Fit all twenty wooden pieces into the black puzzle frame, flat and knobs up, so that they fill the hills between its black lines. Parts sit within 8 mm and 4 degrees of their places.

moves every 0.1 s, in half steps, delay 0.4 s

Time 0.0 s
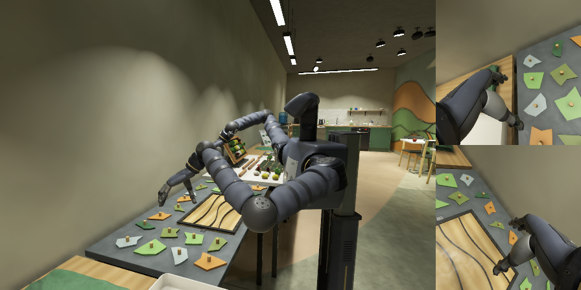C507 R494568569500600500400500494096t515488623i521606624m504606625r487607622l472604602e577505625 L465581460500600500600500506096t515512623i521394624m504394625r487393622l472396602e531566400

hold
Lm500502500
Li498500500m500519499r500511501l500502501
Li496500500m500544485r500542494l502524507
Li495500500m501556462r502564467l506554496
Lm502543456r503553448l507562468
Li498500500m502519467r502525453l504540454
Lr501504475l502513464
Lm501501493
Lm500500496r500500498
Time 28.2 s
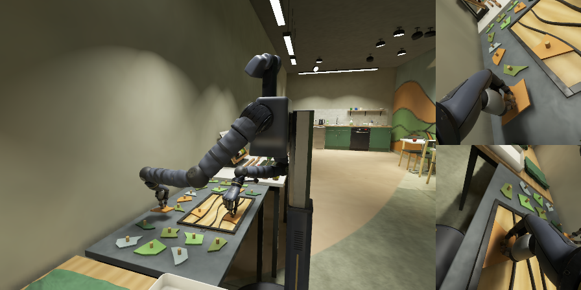C507 R521627539499600497445497417010t515529625i515564626m506544565r490542558l478541553e600583602 L431619546500600500467500406002t515467624i517443627m507457567r490460559l479461554e483564479

R469500621502562500500m500500502r500500502e536490484 L595500513500496500500
R473502620502564500500m500500502l500500501e530490475 L597500510
R479502621504566499500m500500502l501499502e522492472 L597500510502496498500
R488502624504570497500e516494489 L597500512
R494500625502572500500m500500502e513496490 L595500513500496500500
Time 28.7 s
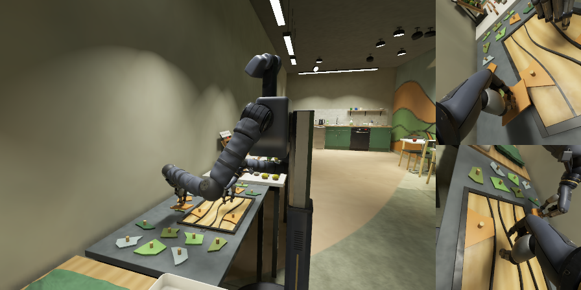C507 R514619560500600498418499443019t515524625i515570626m506545570r490540564l478541557e607581603 L457617549499600500470500404003t515467625i517443627m507456565r490458558l478459552e498573467

R504500625502572500500e513494494 L595500513
R516502623502574500500m500499501e511494494 L597500512500498500500
R528502619502576500500m500499501e512494498 L597500512500496502500
R540502617502578500500e512494500 L597500512503496504500
R549500614502578500500e511494504 L598498514503496504500
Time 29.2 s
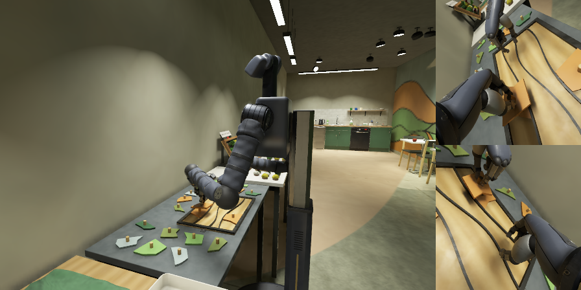C507 R510619594500600499400500503019t515523625i515570626m507544573r490540566l479539559e613579599 L483617552500600500474500403003t516467625i517443627m507456565r490458558l478459552e512578461

R559502610502576500500e508496499 L593498513503496506500
R564502603500572500500e507496505 L585502512503498506500
R566502593500568498500e502500498 L573510510501498506500
R560506579502560498500e495502497 L554520507501498506500
R547516561502548498500e496502503 L533530505503500506500
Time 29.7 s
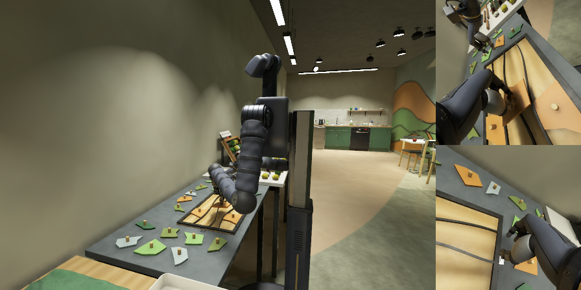C507 R518619626500600499426500567018t515523625i515570626m507543574r490540566l479539559e616577599 L509617556497600501477501403003t516467625i517443627m507456565r490458558l478459552e529581459

R531522541502532498500e498500511 L519532503503500504500
R515526520500516500500e499500506 L506526501
R505522507500506500500 L502516502500500502500
hold
hold
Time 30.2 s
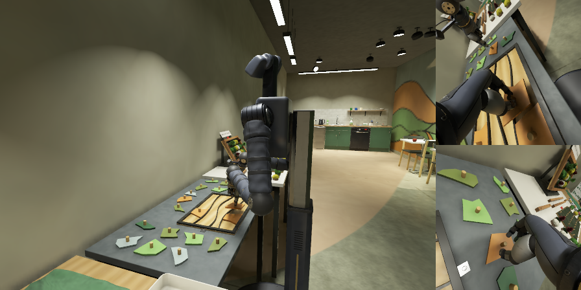C507 R534620649500600500475500597018t515523625i515570626m507543574r490540566l479539559e617577600 L526621558492600503479502402003t516467625i517443627m507456565r490458558l478459552e543581458

hold
R502510500t500506500i500493500 L498502498506496497500
R502520500 L498506498510492496500
R500526500t500506500i501492500 L503508495
R500524500t500505500i501492500 L505510495502498498500
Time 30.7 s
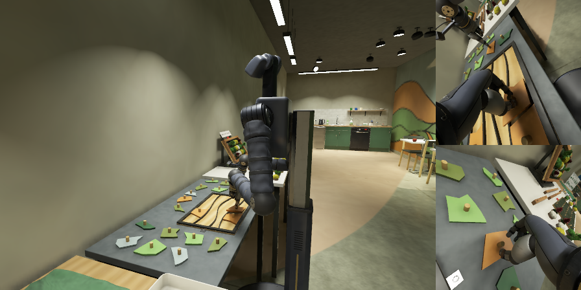C507 R536624652500600500482500598018t515523625i515570626m507543574r490540566l479539559e617577600 L527625559490599504479502402003t516467625i517443627m507456565r490458558l478459552e544581458

R500518500t500505500i501493500 L500514498496500488500
R500512500t500505500i501493500 L492518501493500481500
Rt500506500i501494500 L492512501496500487500
R500502500t501504499i501494498 L496504501499500494500
Rt501508497i501490496m500500497r500500498l500500498
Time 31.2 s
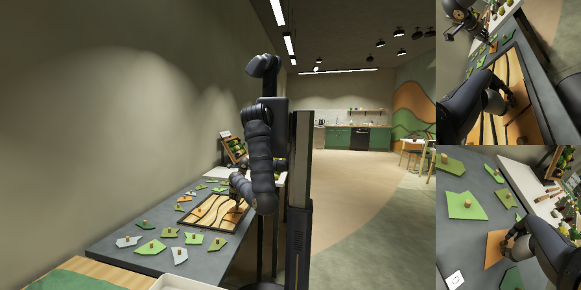C507 R536629652500600500482500598008t515530625i515561626m507543574r490540566l479539559e617577599 L528627558492599508483506402003t516467625i517443627m507456565r490458558l478459552e546580455

Rr500500497
R500498500t501512497i502489497m500500497l500500497 Lt502494498i501507497
R498482498t501511497m500500497r500500497 Lt500498499i500502499
R495464495500496500500t501511498m500500497r500500497l501500498 Lt500501500i500499500
R484442478500482500500m500500497l501501498 Lt500502500i500498500
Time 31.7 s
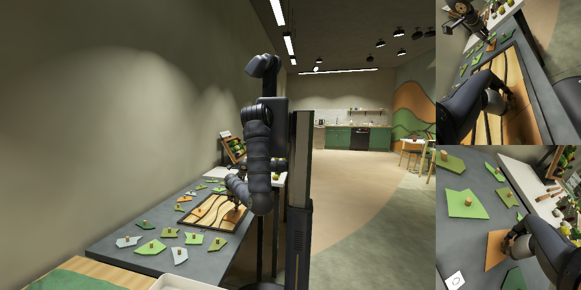C507 R536630652500600500482500598003t515532625i516557626m507543574r490540565l479539559e617577599 L527629558502600505483505401003t516467625i517443627m507456565r490458558l478459552e542581457

R469432459500464500500m500500497r500500497l500501498e518486534 L502498498t500503500i500497500
R448454432500440500500e518482550 L500486498t500504500i500496500
R432484408500420500500m500500497r499501498l500500498e512482559 L493470497t500510500i499487499m500501503r500502503l500501503
R426500397500412500500e497486567 L480454487498506500500t500507500i499489499m500502504r501503504l500501504
R426502397500410500500e478490577 L461446472498512502500t500503500i499493499m500500507r500501506l500501503
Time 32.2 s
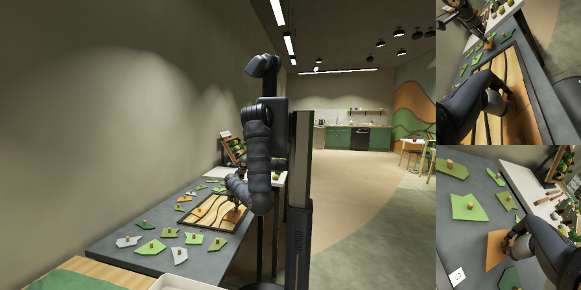C507 R534623650500600500477500597002t515533625i517557627m507544569r491540561l479540555e618576600 L527629558502600505483505401005t516469625i516442627m507456565r490458558l478459552e542581457

R426500395500410500500e459494582 L434464454498520502500m500500506r500500504
R426500395498410500500m500501499r500501499l500501499 L413488441496528501500m500499505r500499503l500500502
R428500394498410500500 L402500435496530501500r500500502
R430500394498410500500 L402502435498530500500r500500502
R432500392498410500500 L404500435498530500500l501500502
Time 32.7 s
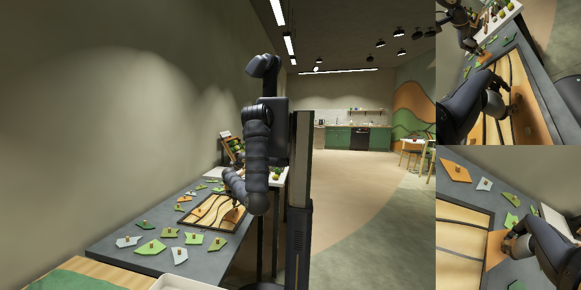C507 R518618626501600501419500559002t515533625i517557627m507544565r490541558l479540553e618573616 L523620555501600504479504402019t515477624i516430625m507457569r490461562l478460556e536580455

R433500391498408500500 L404500435496530501500e440462481
R433500391498408500500 L404500433498530500500e448468490
R435500389498408502500 L404502435500530498500l500501501
R437498387498408502500 L404500435500528498500
R438496384500408502500e351492460 L404500433498528500500
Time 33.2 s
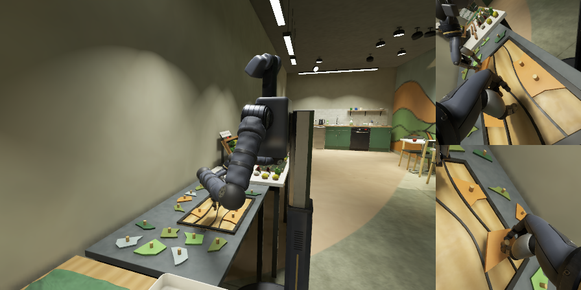C507 R499618597501600501402501479003t515533625i517557627m507545564r490542557l478541552e595574635 L498619538500600501453501412018t516476625i515430625m507456574r490460565l478460558e513570444

R438496384503408504500e352486437 L406500432498530502500
R442496384503408504500t502510497r500501500 L408500434500530500500
R445496389505412503500 L413500439500528500500
R451500397507420503500 L420502446500526500500
R463514421505440505500 L438512457498520500500
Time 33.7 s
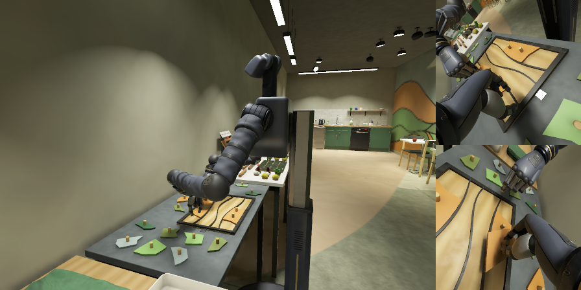C507 R482618567499600502452501412003t515533625i517557627m507545564r490542557l478541552e557573634 L472619520500600500431501427018t516476625i515430625m507456574r490460566l478461560e500561443

R477530447503458506500e446472430 L457520471498514502500
R490536473503478504500e468478463 L477522484498508502500
R496528490502492502500e482484487 L491520493
R500516500500498502500e492494499 L498514498498502500500
hold
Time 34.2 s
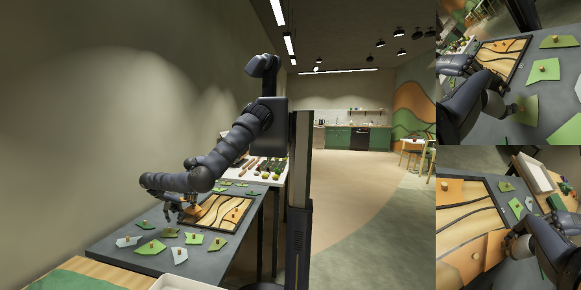C507 R468619539493600505525506403003t515533625i517557627m507545564r490543557l478541552e524564609 L450620504501600501416501446018t516476625i515430625m507456574r490460566l478461560e488557450

hold
hold
R500502500496498499500 L500510502t499495500i499504500
R498504500493498497500e496494501 L499520504
R502506498 L499526506t500495500i500505500
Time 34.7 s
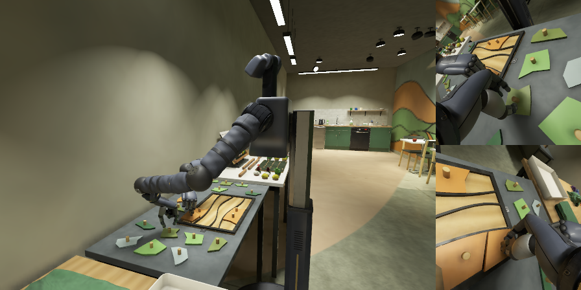C507 R467625536491599505535508407003t515533625i517557627m507545564r490543557l478541552e519561604 L446624502501600500414501450018t516476625i515430625m507456574r490460566l478461560e486557453

R504508497498500498500e494494501 L501524504t500495500i500505500
R500516500494500491500e486488490 L502518500t500495500i501505500
R493516505491500483500e480482475 L500512500i501505500
R494510503492500487500e486488478 L500506500t500495500i501505500
R498502500497500494500e494496491 Lt500495500i500505500
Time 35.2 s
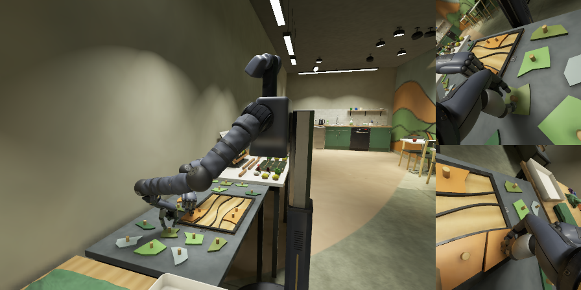C507 R467626536492600502536505407003t515533625i517557627m507545564r490543557l478541552e518560604 L446628502501600500414501450012t515472625i515433625m507456574r490460566l478461560e486558455

Lt500495500i500503500
Lt500497499i500504499
Rt502508498i501491497 Lt501493497i501508497m500500497r500499498l501499498
R500504500t501503499i500497499 Lr500500497
Rt500499500i500501500e496496501 Lt501490497i502509497m500500497l501499497
